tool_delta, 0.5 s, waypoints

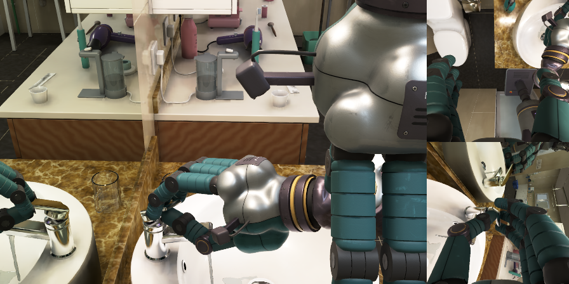R -76 528 671, -82 37 44, -24 -92 32, 3, tips 0 -17 232, 37 4 231, 0 14 235, -37 4 231. L 140 320 344, 0 100 0, 4 0 100, 202, tips 0 120 232, 37 -117 234, 0 -117 234, -37 -117 234. Camera 1546, 0 51 86, 100 0 0

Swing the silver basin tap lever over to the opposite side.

R510511470499501500511t500493499i500510501m500508500r500511501 L501500500500500500500
